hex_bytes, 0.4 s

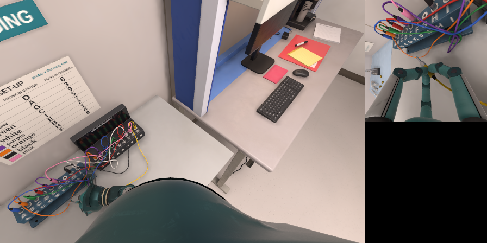R -412 755 120, -77 64 0, 64 77 3, 4, tips 0 -4 147, 12 7 151, -11 7 151. Base. Camera 1708, 0 83 56, 100 0 0

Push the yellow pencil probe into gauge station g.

85663174B82C77F43CFFF8007FF7EC800800800800800800800800800
